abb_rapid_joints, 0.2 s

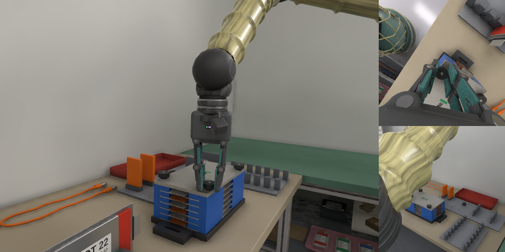R joints 111 7 47 98 -70 -50 -20, 694 88 948, 0 -1 -100, 100 9 0, 24. Torso joints 774. Base. Camera 596 612 1130, 27 -96 -13, -96 -27 3
MoveAbsJ [110.6,7.5,47.0,98.1,-70.2,-50.0,-19.8], vmax, fine, tool0;
g_MoveTo 24.3;
Set_torso [774.2];
Set_base [0.0,0.0,0.0];

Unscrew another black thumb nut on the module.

g_MoveTo 39.3;
